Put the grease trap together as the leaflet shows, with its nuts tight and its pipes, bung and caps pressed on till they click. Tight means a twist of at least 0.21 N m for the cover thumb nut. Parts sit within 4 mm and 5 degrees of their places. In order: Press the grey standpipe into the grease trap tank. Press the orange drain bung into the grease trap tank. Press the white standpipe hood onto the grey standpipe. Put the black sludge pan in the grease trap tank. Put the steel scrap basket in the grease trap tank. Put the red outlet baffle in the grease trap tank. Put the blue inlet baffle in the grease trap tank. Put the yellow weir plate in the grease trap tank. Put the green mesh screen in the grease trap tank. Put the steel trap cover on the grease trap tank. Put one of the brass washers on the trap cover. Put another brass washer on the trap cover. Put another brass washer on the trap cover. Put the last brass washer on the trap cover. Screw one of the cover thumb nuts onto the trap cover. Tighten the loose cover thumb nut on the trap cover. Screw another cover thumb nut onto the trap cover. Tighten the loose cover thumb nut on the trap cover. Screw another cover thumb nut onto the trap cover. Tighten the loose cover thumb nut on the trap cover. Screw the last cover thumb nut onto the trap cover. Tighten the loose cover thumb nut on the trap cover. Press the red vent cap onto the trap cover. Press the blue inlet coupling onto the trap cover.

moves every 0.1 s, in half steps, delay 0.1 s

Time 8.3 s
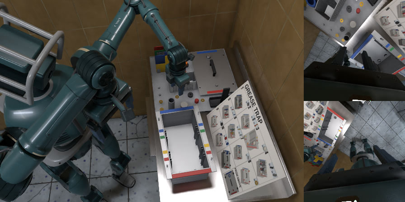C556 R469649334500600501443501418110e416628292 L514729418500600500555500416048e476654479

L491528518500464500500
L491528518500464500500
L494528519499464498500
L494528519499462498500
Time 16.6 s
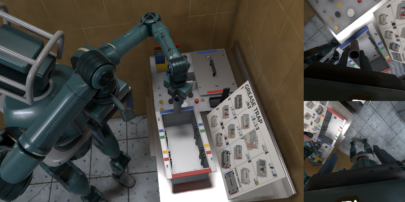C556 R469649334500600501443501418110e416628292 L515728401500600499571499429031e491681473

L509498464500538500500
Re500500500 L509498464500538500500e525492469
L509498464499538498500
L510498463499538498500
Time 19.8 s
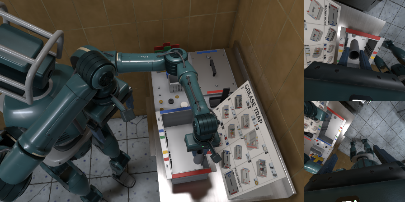C556 R469649334500600501443501418110e416628292 L530728341500600500401500487031e514679415

L500506500
hold
hold
hold
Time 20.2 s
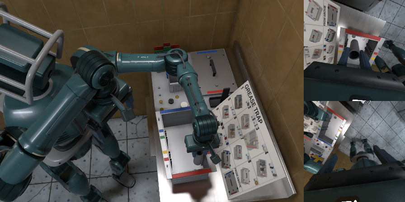C556 R469649334500600501443501418110e416628292 L531729341500600499401500487031e514680415

L503510501502500499500
L504524503
L503548501
L503566501
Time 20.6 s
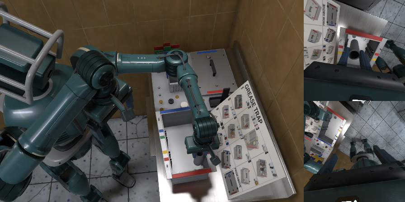C556 R469649334500600501443501418110e416628292 L531733341500600500401500487031e514681415

L501582502
L500582500
L500570500e499524494
L500552500
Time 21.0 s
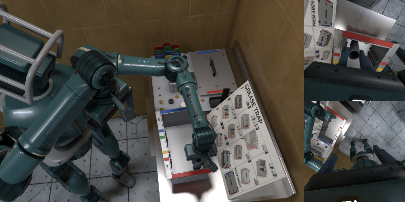C556 R469649334500600501443501418110e416628292 L531750342500600500401500487031e513689415

L500532500
L500520500
L500510500
L500506500
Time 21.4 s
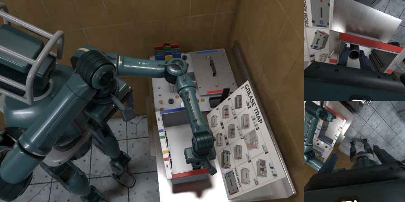C556 R469649334500600501443501418110e416628292 L531757342500600500401500487031e513691415

hold
hold
hold
L499510498
L499522498502500499500
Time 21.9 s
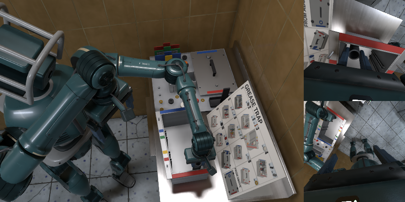C556 R469649334500600501443501418110e416628292 L531757342500600500401500487031e513692415

L500528500
L500526500
L500524500
L500522500
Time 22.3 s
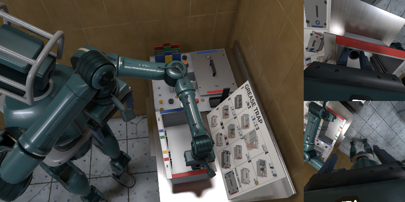C556 R469649334500600501443501418110e416628292 L531762341500600501401501487031e512694413

L500520500
L500518500
L501514502
hold
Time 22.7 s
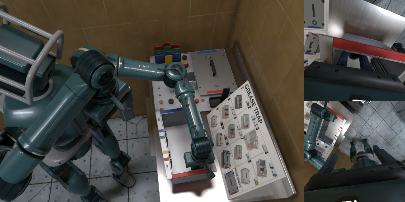C556 R469649334500600501443501418110e416628292 L531766341500600500401501487031e512696413

hold
L500508500
L500502500500500500514
L500500500500500500512
hold
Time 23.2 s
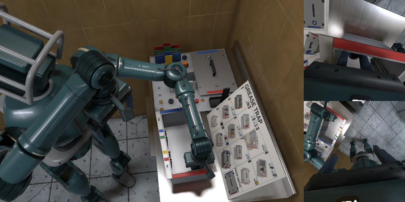C556 R469649334500600501443501418110e416628292 L531766341500600500401500487032e512696413

L499498498
L499496498
L500484500
L500466500
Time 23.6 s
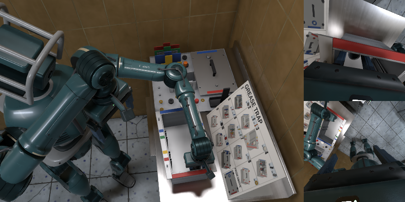C556 R469649334500600501443501418110e416628292 L531765341501600501401501487043e512696413

L500438500
L499416507e507458510
L500422531e506456537
L499442559500500500495
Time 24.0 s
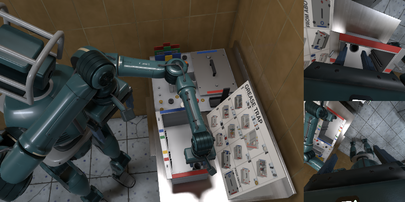C556 R469649334500600501443501418110e416628292 L531753342501600501401501487043e513690415

L499466586
L499482602
L500490608
L500490608
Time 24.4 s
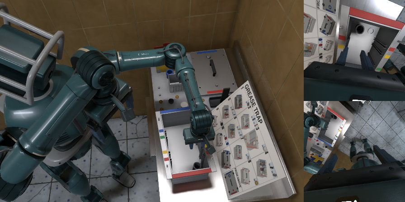C556 R469649334500600501443501418110e416628292 L531744359501600500401501487038e512686432

L498490609
L498492609501502502500
L500494608
L500496610501500502500
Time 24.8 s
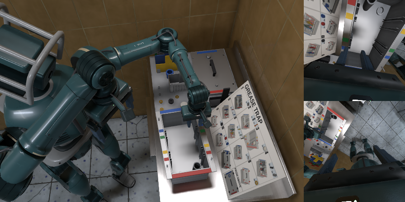C556 R469649334500600501443501418110e416628292 L531741383501600500401501487038e505684454

L500500608
L500502608
L498506609
L500510608
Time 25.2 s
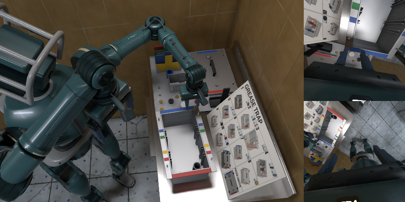C556 R469649334500600501443501418110e416628292 L531741407500600500401500487038e492683472

L500510608
L500510608
L498510609500500500500e436494542
L500512608e438498537
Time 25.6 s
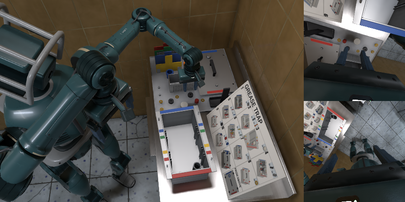C556 R469649334500600501443501418110e416628292 L531743428500600501401500488038e477680484

L500512608
L500510606
L500510608
L499510606
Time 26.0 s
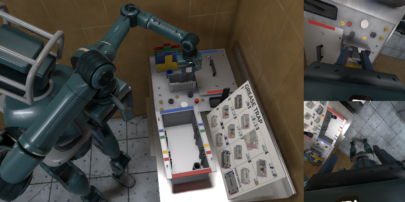C556 R469649334500600501443501418110e416628292 L531746455500600500401500488038e465679490

L500510597
L499510577
L501512549
L499514521
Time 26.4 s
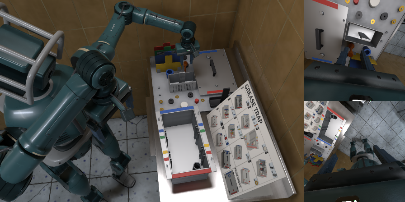C556 R469649334500600501443501418110e416628292 L531748476500600500401500488038e459678492

L501514506
L501508502e498508501
hold
hold
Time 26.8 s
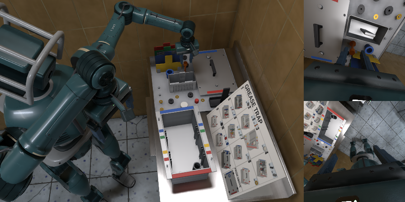C556 R469649334500600501443501418110e416628292 L531751479500600501401500488038e458678492

hold
L500510509
L501522520
L501536524
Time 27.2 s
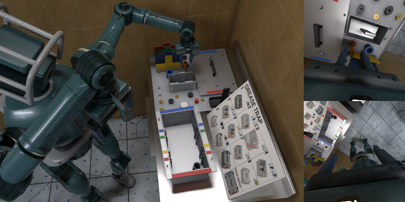C556 R469649334500600501443501418110e416628292 L531751479500600501401500488038e458679492

L501544524499500498500
L499536516
L499524507
L501514502
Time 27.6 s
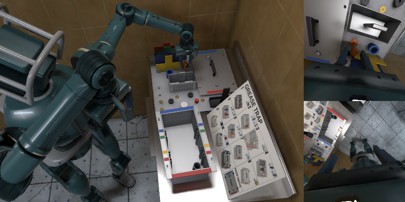C556 R469649334500600501443501418110e416628292 L531759484500600500401500488038e460679492

L500508500
hold
hold
L500500500500500500463
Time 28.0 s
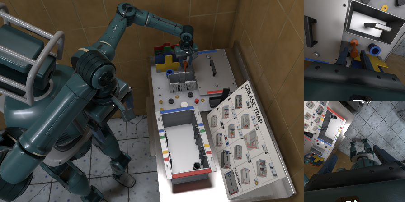C556 R469649334500600501443501418110e416628292 L531762484500600500401500488038e460679492

hold
hold
hold
hold
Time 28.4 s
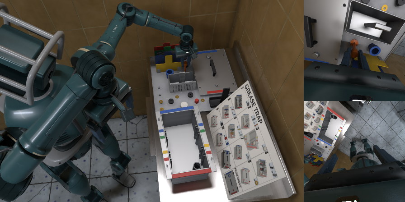C556 R469649334500600501443501418110e416628292 L531762484500600500401500488021e460679492

hold
L500498500
L500486500
L500468500
L498438501
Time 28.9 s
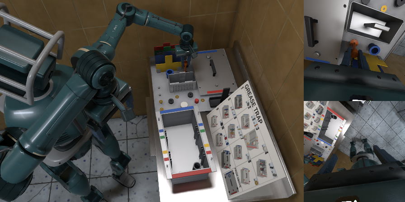C556 R469649334500600501443501418110e416628292 L531760484500600500401501488021e460679492

L501416497
L506410481e490500503
L514418461
L524440434
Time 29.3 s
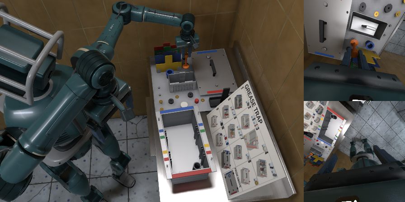C556 R469649334500600501443501418110e416628292 L532742482501600500401501487021e457678493

L531462412
L532474400
L527476396
L525476400
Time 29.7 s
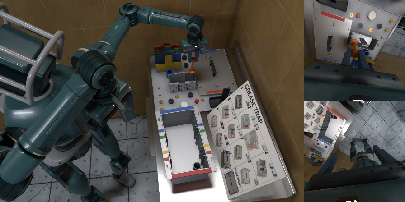C556 R469649334500600501443501418110e416628292 L538733462500600501401501487021e466678490

L521474397
L517474397
L513474394
L509474396
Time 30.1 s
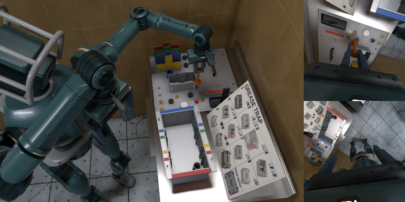C556 R469649334500600501443501418110e416628292 L542727440501600501401501487021e478680483

L505474396
L500474394
L495476395
Re500500500 L492480396498500501500e549494443
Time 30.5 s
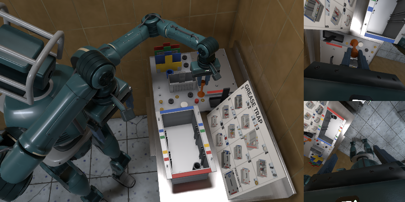C556 R469649334500600501443501418110e416628292 L543722416501600500401501487021e491681473

L487486396
L483492396
L475500396
L471506396
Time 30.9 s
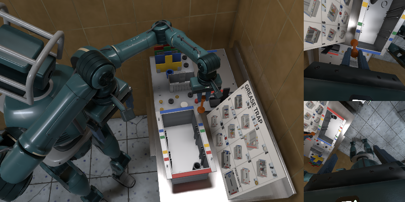C556 R469649334500600501443501418110e416628292 L539719393500600500401500487021e502681460

L468512399
L465514401e530502428
L460514401e527500425
L457514403e522500425
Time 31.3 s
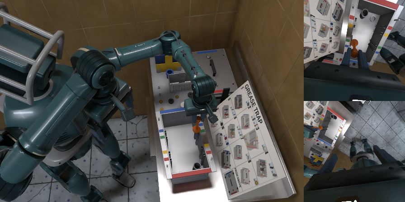C556 R469649334500600501443501418110e416628292 L532722371500600500401500487021e509681444

L454514407
L450514407
L447518410
L453534421
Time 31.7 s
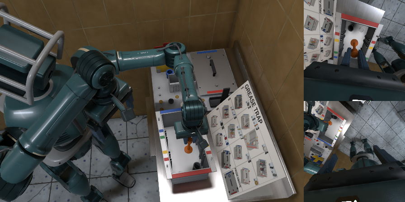C556 R469649334500600501443501418110e416628292 L522724352500600500401500487021e513682427

L462552439500500500500
L478578466e498530470
L492596488e497534495
L500592500
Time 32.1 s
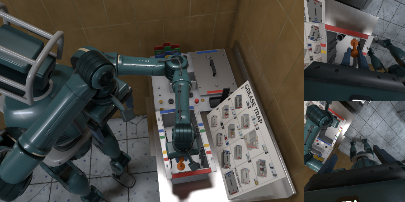C556 R469649334500600501443501418110e416628292 L514739339500600500401500487021e513687415

L501580502
L501554502
L500530500
L500516500
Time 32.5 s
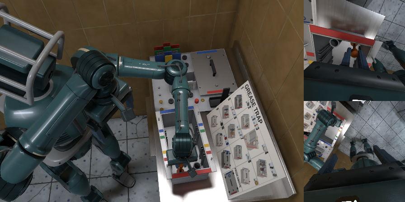C556 R469649334500600501443501418110e416628292 L514753339500600500401500487021e512694415

L500508500
hold
L500500500
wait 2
L501508502
